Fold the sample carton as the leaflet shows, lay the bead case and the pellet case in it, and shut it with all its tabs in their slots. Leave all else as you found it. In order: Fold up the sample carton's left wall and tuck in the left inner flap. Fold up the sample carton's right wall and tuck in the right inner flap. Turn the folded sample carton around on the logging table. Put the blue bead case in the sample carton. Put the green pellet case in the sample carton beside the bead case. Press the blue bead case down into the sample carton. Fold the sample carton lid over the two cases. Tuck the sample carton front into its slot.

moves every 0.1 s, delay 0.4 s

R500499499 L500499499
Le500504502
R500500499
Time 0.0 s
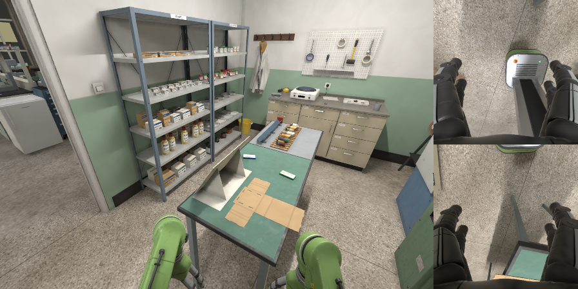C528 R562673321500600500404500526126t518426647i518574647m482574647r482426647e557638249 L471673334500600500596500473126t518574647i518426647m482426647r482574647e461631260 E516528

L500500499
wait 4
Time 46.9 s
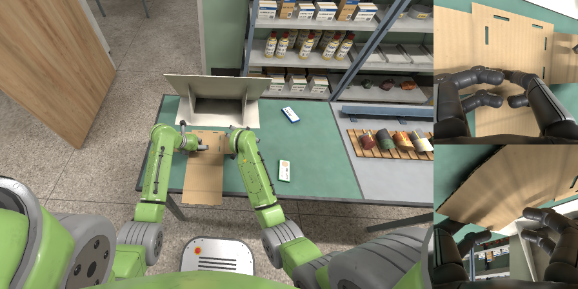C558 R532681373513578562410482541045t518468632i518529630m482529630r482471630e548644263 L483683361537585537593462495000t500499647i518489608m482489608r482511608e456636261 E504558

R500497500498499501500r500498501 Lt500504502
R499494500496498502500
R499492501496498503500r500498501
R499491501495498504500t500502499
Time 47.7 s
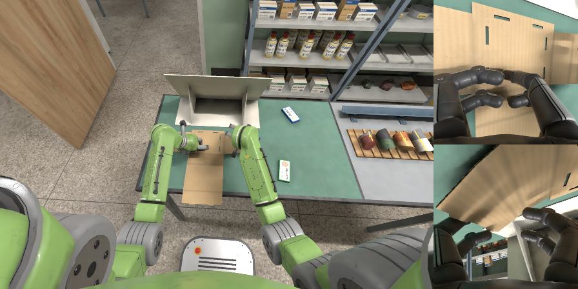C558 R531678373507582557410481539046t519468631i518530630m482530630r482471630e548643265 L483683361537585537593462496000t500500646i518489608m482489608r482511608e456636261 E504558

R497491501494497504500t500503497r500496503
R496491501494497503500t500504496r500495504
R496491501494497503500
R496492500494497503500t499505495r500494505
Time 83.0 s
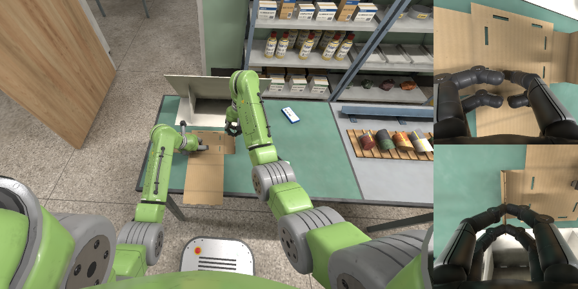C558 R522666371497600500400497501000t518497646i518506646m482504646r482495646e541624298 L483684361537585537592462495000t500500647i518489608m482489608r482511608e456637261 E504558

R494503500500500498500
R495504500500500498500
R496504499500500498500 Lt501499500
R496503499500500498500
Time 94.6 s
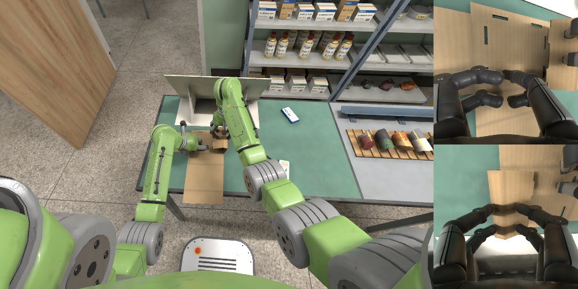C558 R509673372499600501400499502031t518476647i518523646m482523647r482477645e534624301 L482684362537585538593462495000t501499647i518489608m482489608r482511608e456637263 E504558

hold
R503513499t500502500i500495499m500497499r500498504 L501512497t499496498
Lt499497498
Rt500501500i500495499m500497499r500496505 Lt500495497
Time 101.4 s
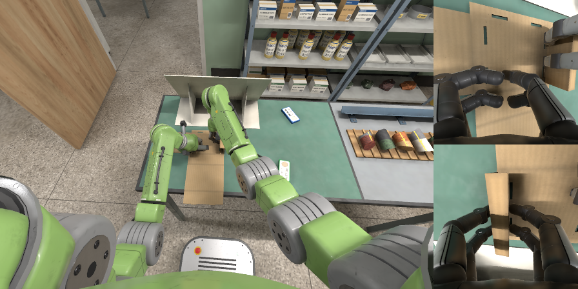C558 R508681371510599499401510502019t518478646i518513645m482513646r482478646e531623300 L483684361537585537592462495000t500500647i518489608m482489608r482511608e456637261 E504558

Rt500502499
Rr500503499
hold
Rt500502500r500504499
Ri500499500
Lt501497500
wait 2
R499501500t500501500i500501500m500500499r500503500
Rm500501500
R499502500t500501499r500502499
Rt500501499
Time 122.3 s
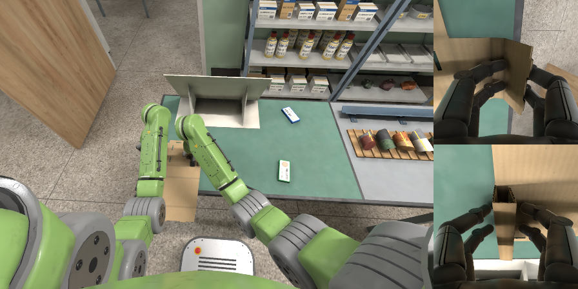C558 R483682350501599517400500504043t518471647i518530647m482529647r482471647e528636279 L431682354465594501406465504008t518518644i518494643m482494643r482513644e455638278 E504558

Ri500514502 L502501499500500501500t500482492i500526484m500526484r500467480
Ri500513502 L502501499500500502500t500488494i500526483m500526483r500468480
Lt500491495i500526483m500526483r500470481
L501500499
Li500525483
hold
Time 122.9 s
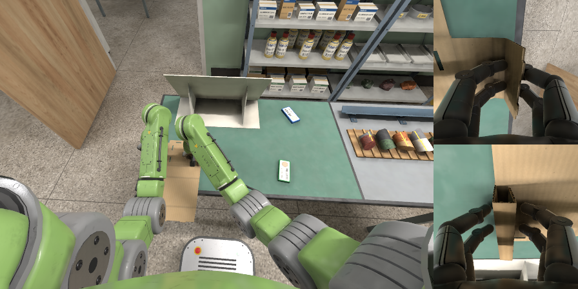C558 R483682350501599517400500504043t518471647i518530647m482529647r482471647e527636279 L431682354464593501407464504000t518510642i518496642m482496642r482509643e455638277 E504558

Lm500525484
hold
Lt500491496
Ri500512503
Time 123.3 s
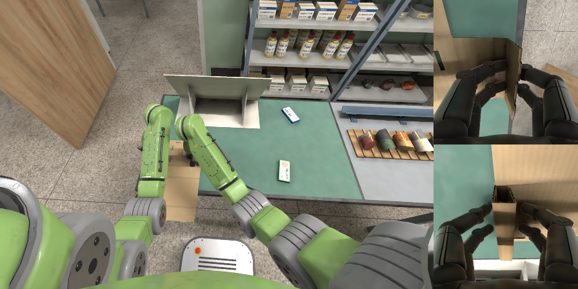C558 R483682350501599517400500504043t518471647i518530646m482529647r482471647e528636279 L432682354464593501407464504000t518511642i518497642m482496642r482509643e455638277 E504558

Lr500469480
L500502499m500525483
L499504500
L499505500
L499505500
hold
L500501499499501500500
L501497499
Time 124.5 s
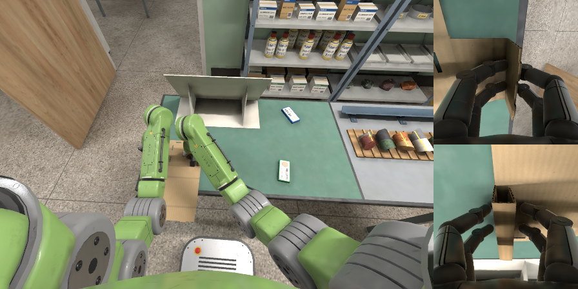C558 R483682350501599517400500504043t518471647i518529646m482529647r482471647e528636279 L431683354464593501407464504000t518511642i518497642m482497642r482510643e455638278 E504558

L505487500499500498500r500469479
L506488500499500498500t500492497
L506488499500501498500
L507489499500501498500
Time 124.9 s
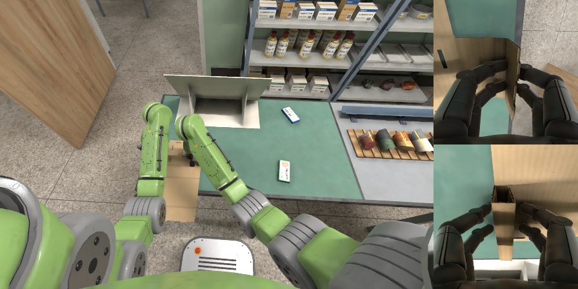C558 R483682350501599517400500504042t518471647i518529646m482529647r482471647e528636279 L432679354466594501406466504000t518511642i518497642m482497642r482509643e455637278 E504558

L508489499499501498500
L509490500
L509492500499501499500
L507494499499501499500
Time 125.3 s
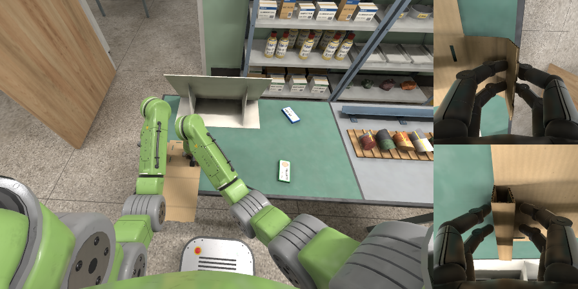C558 R483682350501599517400500504042t518471647i518529646m482529647r482471647e528636279 L435674354469595501405469504000t518510642i518497642m482497642r482509643e455635279 E504558

L506495499t500493497r500469480
L504496500500501499500
hold
hold
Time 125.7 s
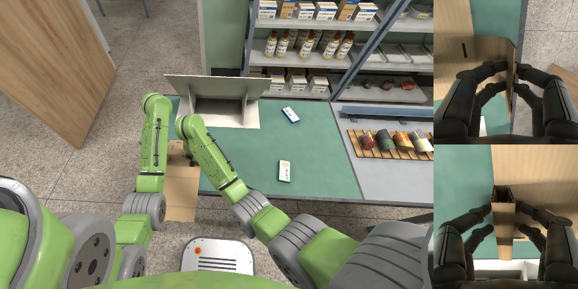C558 R483682350501599517400500504042t518471647i518529646m482529647r482471647e528636279 L438671354471596500405471505000t518510642i518497642m482497642r482509642e456633280 E504558

hold
L499498499499501498500t500499500i500517489m500517489r500478487
Ri500513503 L498498499500500496500t500501501i500511494m500511494r500485493
L496498499500500495500i500504498m500504498r500494498
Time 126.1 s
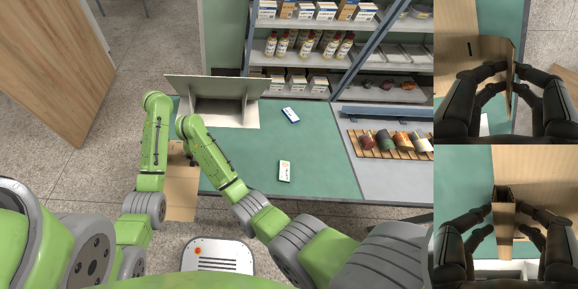C558 R483682350501599517400500504042t518471647i518529646m482529647r482471647e528636279 L439670354472596500404472505000t518510642i518497642m482497642r482509642e456633280 E504558

L495496499500500495500t500499499i500499500m500499500r500499500
L494494500499501495500t500500499r500501500
L493492500499501494500t500499499i500502499m500502499r500499499
L492488500500500491500t500501500i500502499m500502499r500500499
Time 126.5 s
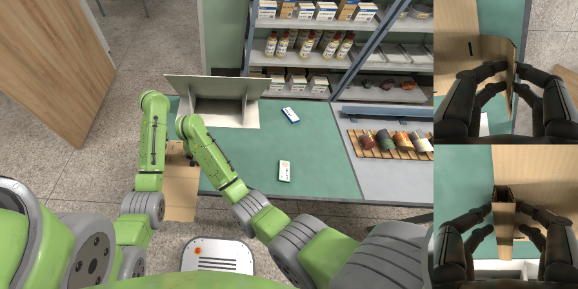C558 R483682350501599517400500504042t518471647i518529647m482529647r482471647e528636279 L438670354476597500403476504000t518512643i518496643m482496642r482510643e455632280 E504558

Re500502499 L490486499499500489500t500503500i500499499m500498499r500502499e490481503
Ri500512503 L487485501499500487500t500514502i500484501m500483501r500513501
Re500502499 L483486502499500486500t500521503i500471502m500471502r500523502e485476508
Ri500511503 L479490502499500486500t500524503i500470503m500471503r500525503
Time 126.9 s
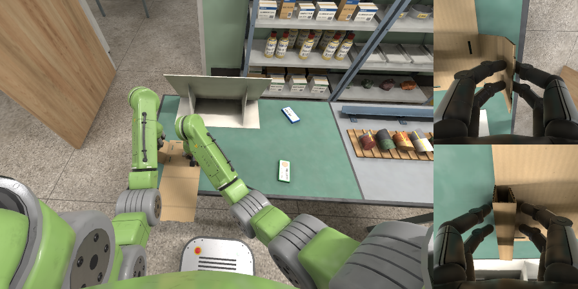C558 R483682350501599517400500504043t518471647i518530647m482529647r482471647e528636279 L436667354486599500401486505002t518512642i518494643m482494643r482511643e452629281 E504558

Re500502498 L477494501499500487500t500515502i500480502m500481502r500517502e482480508
L476499501499500487500t500506501i500491501
Ri500511502e500502499 L477503501500499488500m500497501e481486508
L480506501500499491500r500501501
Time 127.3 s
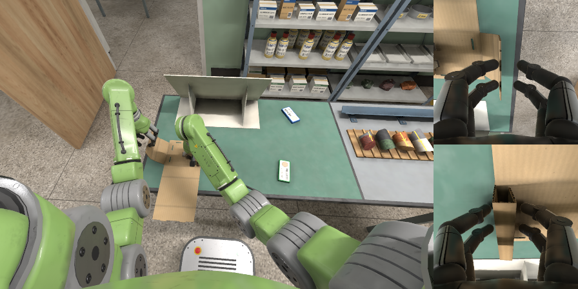C558 R483682350501599517400500504043t518471647i518530647m482529647r482471647e528637280 L429661354506600499400506505045t518531645i518471645m482471645r482530645e446620284 E504558

L485507500500500493500
L492505500
hold
hold
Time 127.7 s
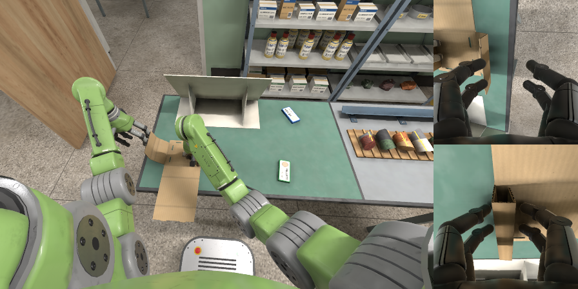C558 R483682350501599517400500504042t518471647i518529647m482529647r482471647e528637279 L420662355524597498403524504059t518538646i518462646m482462646r482538646e438613287 E504558

L501499499
L501500499500500500500t500501500
L502503499500500499500
L503506500
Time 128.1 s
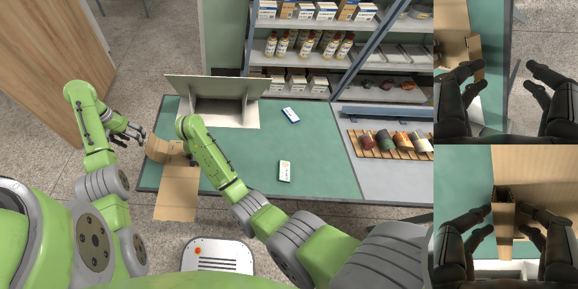C558 R483682350501599517400500504042t518471647i518529646m482529647r482471647e528637279 L418663355527596498404527505059t518537646i518462646m482462647r482538647e436614288 E504558

L504508501500500499500
L505508501500501499500
L506506500500501498500
Ri500511503 L507504500500500498500
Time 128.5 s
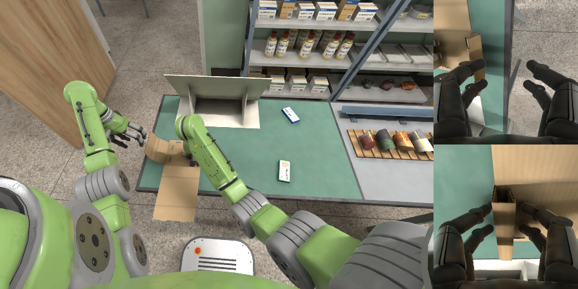C558 R483682350501599517400500504043t518471647i518529646m482529647r482471647e528637279 L419665355528596498404528505060t518538646i518462646m482462647r482538647e436614288 E504558

L509501499500499498500
L511498499500500497500
L512497499500500497500
L512497499500500497500
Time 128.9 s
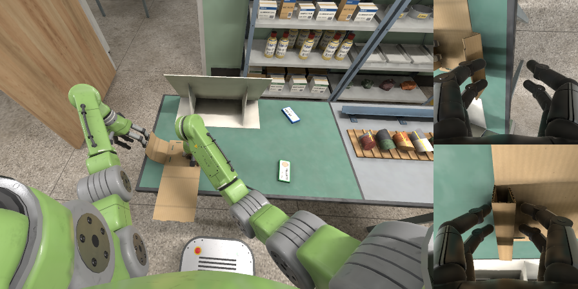C558 R483682350501599517400500504043t518471647i518529646m482529647r482471647e528637279 L421668355530595497405530505060t518538646i518462646m482462647r482538647e437616288 E504558

L512496498499500496500
L512497498499500496500
L512498498500500497500
L512499498500500497500
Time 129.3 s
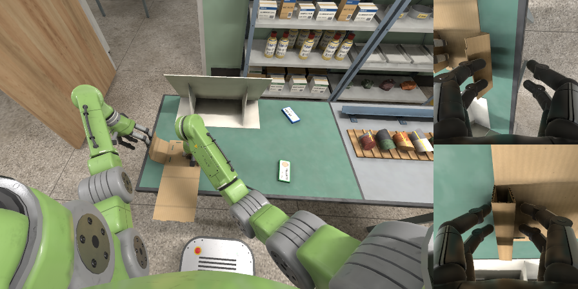C558 R483682350501599517400500504042t518471647i518529646m482529647r482471647e528637279 L426667355534594498406534505060t518538646i518462646m482462647r482538647e438615287 E504558

L512500499500500497500m500498500
L512502499500500497500
L513502499
L513502499500500499500
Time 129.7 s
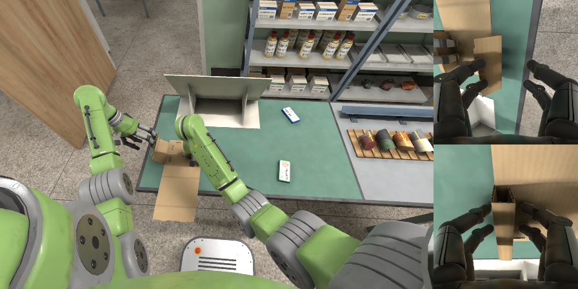C558 R483682350501599517400500504042t518471647i518529646m482529647r482471647e528637279 L431666354538592497408538505060t518538646i518462646m482463647r482538647e439614286 E504558

Ri500511503 L512503499500500498500m500497500
L511504499
L511505499500500499500m500500501
L511505499t500498500i500501500m500503500r500498499
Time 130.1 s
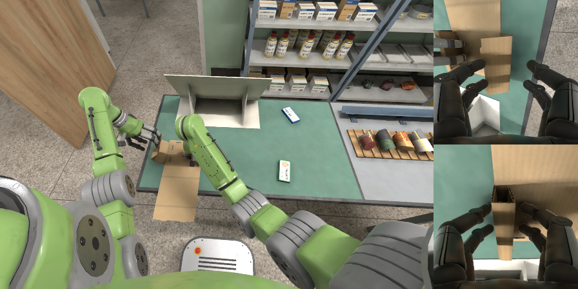C558 R483682350501599517400500504042t518471647i518529647m482529647r482471647e528637279 L436667354541591497409541505060t518538646i518462646m482462646r482538647e441615285 E504558

L511505499t500497500i500505500m500505500r500495499
L511505499500500501500t500498501i500502501m500502500r500499500
L512507498500500503500t500496500i500505500m500505499r500495500
L512508498500500505500t500494500i500507499m500508499r500491500
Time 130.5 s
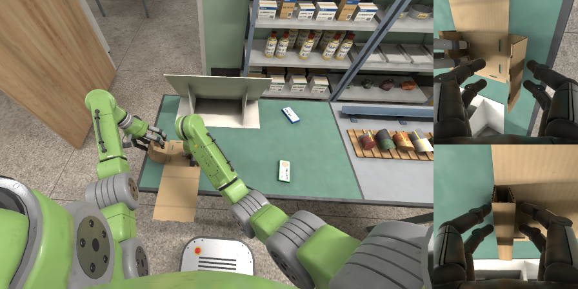C558 R483682350501599517400500504042t518471647i518529647m482529647r482471647e528637280 L441669354543590497410543504060t518538646i518462646m482461647r482538647e442616284 E504558

L512507499500500507500t500492499i500509499m500510499r500488499
L511505499500500507500t500491498i500509498m500510498r500487498
L508503499500500504500t500490498i500510498m500510498r500486498
Lt500490499i500510498m500510498r500486498
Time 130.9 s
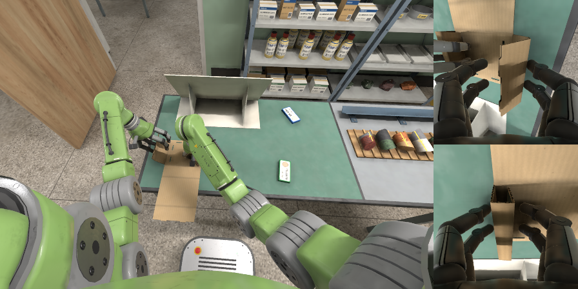C558 R483682350501599517400500504042t518471647i518528647m482529647r482471647e528637280 L444671354538592497408538504053t518536647i518467646m482467646r482536646e445618282 E504558

L502501499t500492499i500508499
Lt500495500i500503500m500503500r500493499
Ri500512502 Li500500501m500500501r500496500
Lt500500501i500497502m500498502r500499501
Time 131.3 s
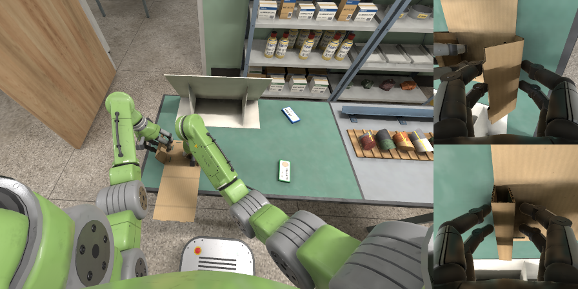C558 R483682350501599517400500504042t518471647i518529647m482529647r482471647e528637280 L447672354532595497405532504032t518526645i518479644m482479644r482525645e447620281 E504558

Li500498501m500498501r500500501
L501499499i500500499m500500499
L499498499t500499499i500502498m500502498r500499499
L497494500500501501500t500500499i500501499m500501499r500500499
L495490500500501502500t500501499i500499500m500499500r500501499
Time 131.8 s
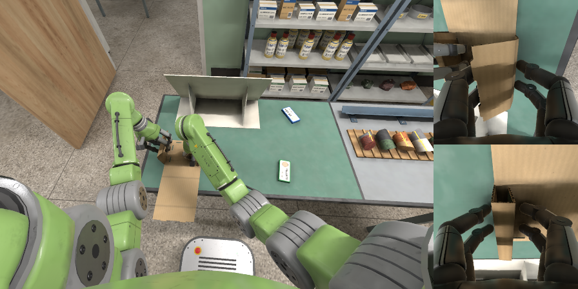C558 R483682350501599517400500504042t518471647i518529646m482529647r482471647e528637280 L447672354532595497405532504027t518523646i518480645m482480645r482522645e447620281 E504558

L494487501500500503500t500505500i500493501m500493501r500505500
L493486501500500504500t500504501i500493502m500493502r500504501
L492482501501500504500t500509501i500488502m500488502r500510501
Ri500510503 L491480500500500503500t500505502i500493502m500493502r500505502
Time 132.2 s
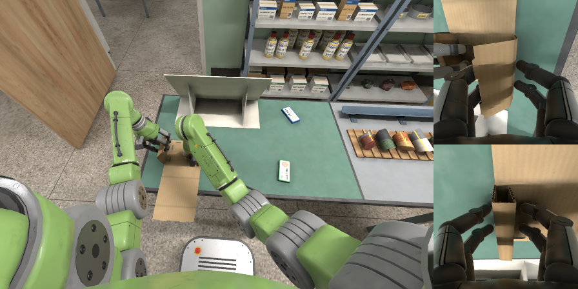C558 R483682350501599517400500504043t518471647i518530646m482529647r482471647e528637279 L445670354531595497405531505026t518523645i518482644m482481644r482522645e447618281 E504558

L489480500t500509501i500490501m500490501r500509501
L487482501t500500501i500498501m500498501r500501501
L485486501500500499500
L483490501500500497500t500498500i500503500m500502500
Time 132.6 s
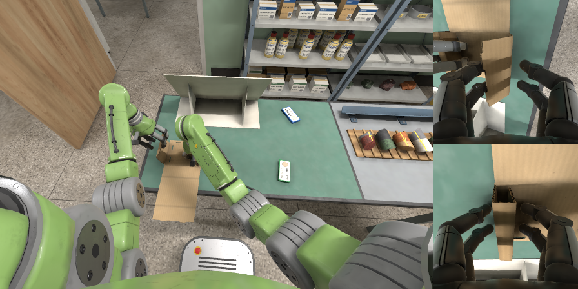C558 R483682350501599517400500504043t518471647i518530646m482529647r482471647e528637279 L442663354526597498404526505044t518531646i518471646m482471646r482530646e446615282 E504558

L483496501500500495500t500499500
L485500500500500495500t500494499i500509498m500509498r500491498
L491501499t500498500i500502500m500502500r500498500
Lt500496499i500506499m500505499r500494499
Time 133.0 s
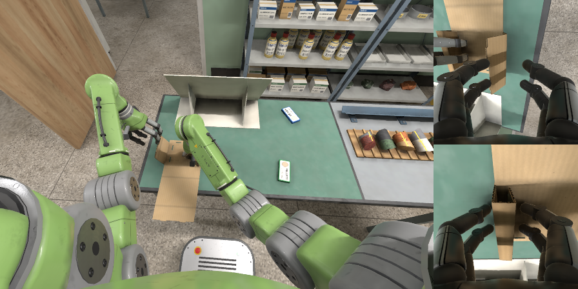C558 R483682350501599517400500504043t518471647i518529647m482529647r482471647e528637279 L435657354527596498404527505047t518531647i518469647m482469647r482532647e443610284 E504558

Lt500500501i500498501m500498501r500501501
Lt500499500
L501500500t500501500
Lr500501500
